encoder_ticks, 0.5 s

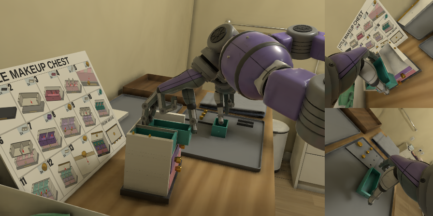R joints 129 30 -111 77 79 -106 129, 567 -257 66, -18 1 -98, 2 -100 -1, 96, tips 15 -12 123, 24 106 124, 6 106 126, -10 41 66. L joints 117 27 -75 84 47 -90 51, 658 130 151, -3 21 -98, -100 -7 1, 93, tips 15 9 124, 24 -99 126, 6 -100 126, -10 -43 56. Torso joints 330. Base. Camera 499 814 426, 24 -92 -32, -95 -28 9
3520,2393,785,2921,2949,843,3520,96,15,-12,123,24,106,124,6,106,126,-10,41,66,3382,2360,1192,3001,2582,1024,2628,93,15,9,124,24,-99,126,6,-100,126,-10,-43,56,330,0,0,2048

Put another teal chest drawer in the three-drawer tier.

3520,2393,785,2921,2949,843,3520,96,15,-12,123,24,107,125,6,106,126,-10,41,65,3374,2360,1189,3001,2576,1030,2631,78,15,-10,127,24,-87,127,6,-92,126,-10,-42,56,330,0,0,2048
